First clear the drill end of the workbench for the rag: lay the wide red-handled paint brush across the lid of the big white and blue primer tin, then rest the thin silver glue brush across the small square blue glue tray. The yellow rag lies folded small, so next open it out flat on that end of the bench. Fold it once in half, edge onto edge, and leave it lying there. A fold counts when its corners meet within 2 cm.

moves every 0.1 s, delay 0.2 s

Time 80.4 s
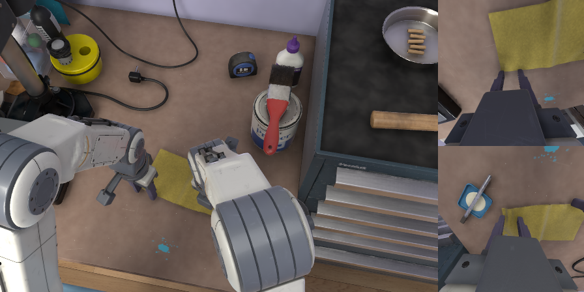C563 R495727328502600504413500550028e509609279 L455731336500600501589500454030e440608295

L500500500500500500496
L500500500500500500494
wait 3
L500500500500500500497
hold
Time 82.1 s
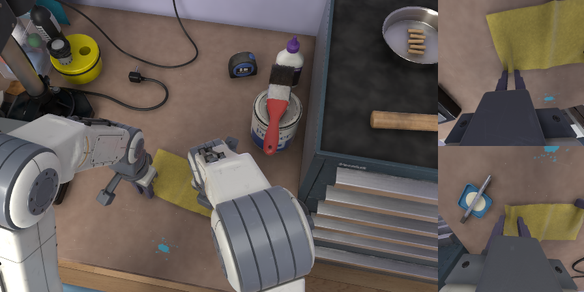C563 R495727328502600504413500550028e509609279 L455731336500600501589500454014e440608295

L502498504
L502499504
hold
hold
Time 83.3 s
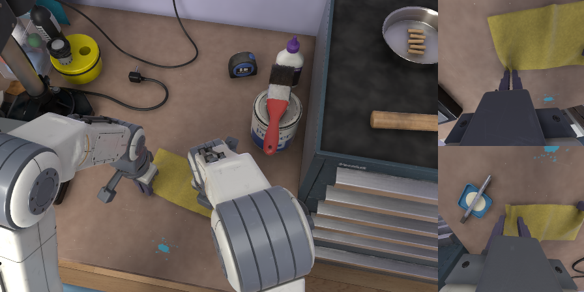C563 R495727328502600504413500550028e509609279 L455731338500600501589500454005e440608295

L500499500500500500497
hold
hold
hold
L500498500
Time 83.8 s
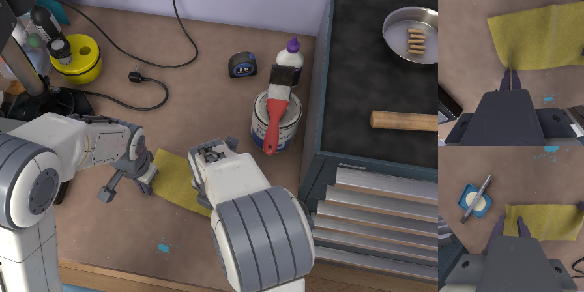C563 R495727328502600504413500550028e509609279 L455730338500600501589500454003e440608295

L501496501500500500504
L501494501
L501493502
L501491502
L501490503
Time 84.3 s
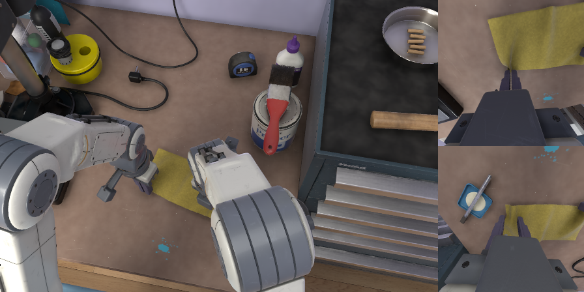C563 R495727328502600504413500550028e509609279 L455729338500600501589500454003e440608294

L501490502
L502491502
L501492502
L501494501
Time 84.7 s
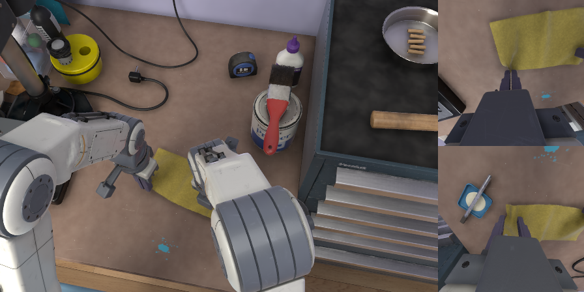C563 R495727328502600504413500550028e509609279 L456726339500600501589500454003e440607292

L500496501
hold
hold
hold
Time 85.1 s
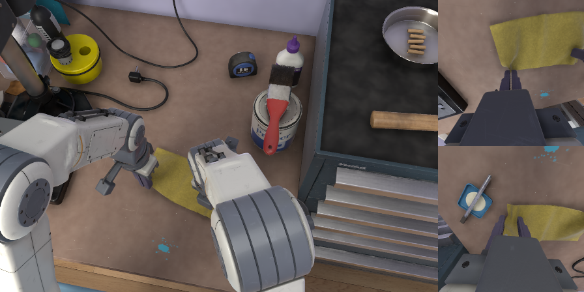C563 R495727328502600504413500550028e509609279 L456724339500600501589500454003e439607291

L500502500
L499504499
L499506499
L499507499
L499508499
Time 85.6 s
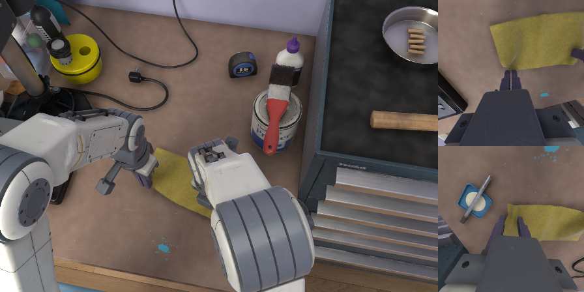C563 R495727328502600504413500550028e509609279 L456725339500600501589500454003e439607292

L498509498
L498510498
L498510498
L499509498
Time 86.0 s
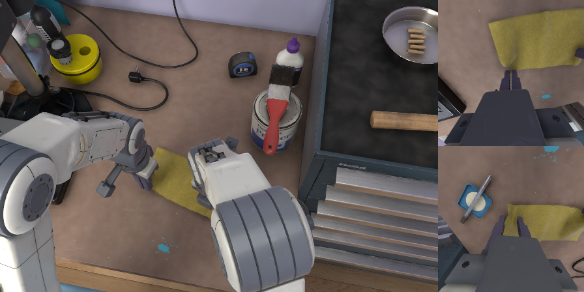C563 R495727328502600504413500550028e509609279 L455727339500600501589500454003e440608294

L499507498500500500514
L500504499500500500507
hold
hold
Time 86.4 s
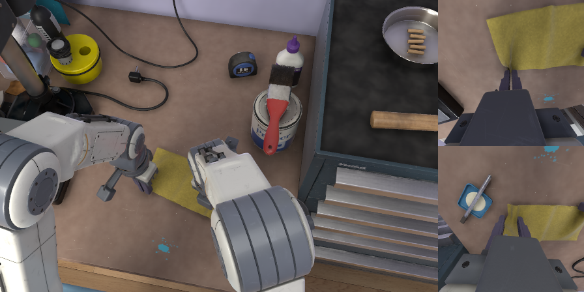C563 R495727328502600504413500550028e509609279 L455730338500600501589500454017e440609296

L500500500500500500510
L500498500
L499497500
hold
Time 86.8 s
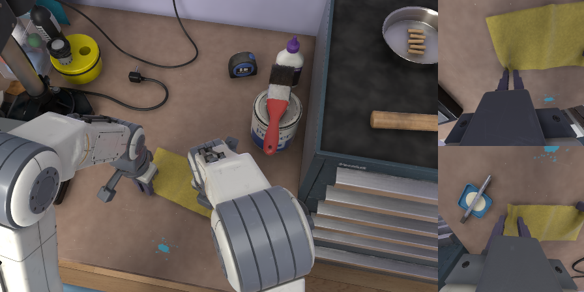C563 R495727328502600504413500550028e509609279 L455731338500600501589500454019e440609296

hold
L500499500
hold
hold
hold
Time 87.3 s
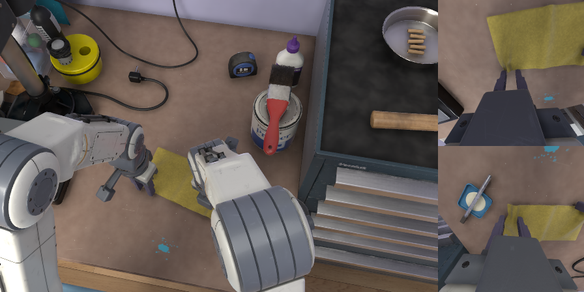C563 R495727328502600504413500550028e509609279 L455730338500600501589500454020e440608295

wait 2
L500498500500500500504
L500496501
L501495504
L502496507
L503498508
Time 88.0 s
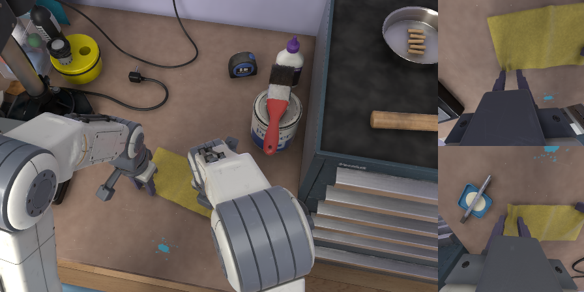C563 R495727328502600504413500550028e509609279 L455729338500600501589500454024e440608295

L502500507
L502501505
hold
hold
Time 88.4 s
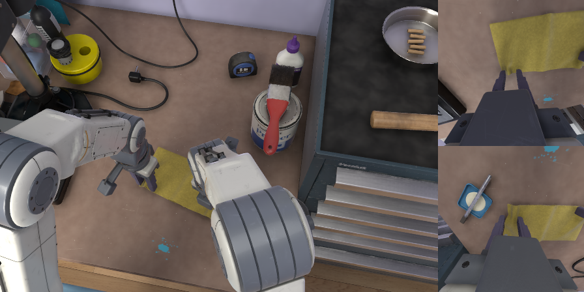C563 R495727328502600504413500550028e509609279 L456728340500600501589500454024e440608295

L500500500500500500494
hold
L500500500500500500494
hold
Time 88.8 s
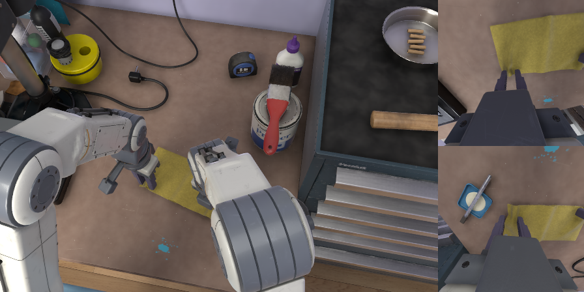C563 R495727328502600504413500550028e509609279 L456729341500600501589500454018e440609296

L500500500500500500496
hold
hold
hold
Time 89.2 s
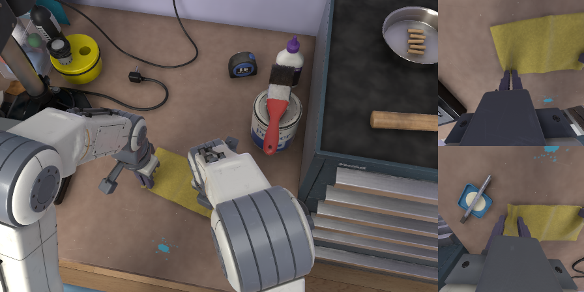C563 R495727328502600504413500550028e509609279 L456729341500600501589500454005e440609296

L500499500500500500497
hold
hold
L500500500
hold
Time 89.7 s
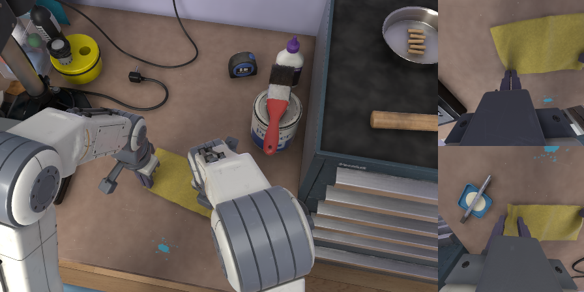C563 R495727328502600504413500550028e509609279 L456728341500600501589500454002e440609296

L500500500500500500504
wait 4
L500498500
L500496500
L501493501
L501492501
L501491501
L500492502
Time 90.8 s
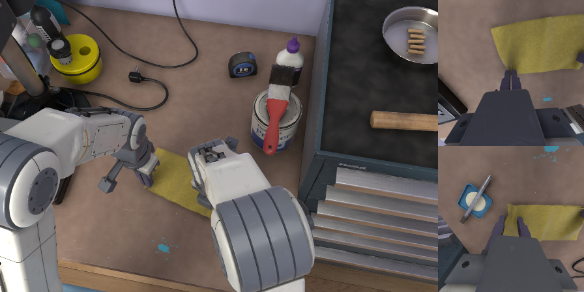C563 R495727328502600504413500550028e509609279 L456727341500600501589500454002e440608295

L500492502
L500493502
hold
hold
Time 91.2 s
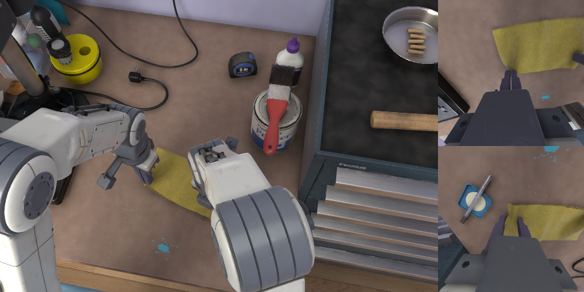C563 R495727328502600504413500550028e509609279 L456724342500600501589500454002e440607293

hold
hold
R497499497
R495499495499499501500
R492499492498498501500
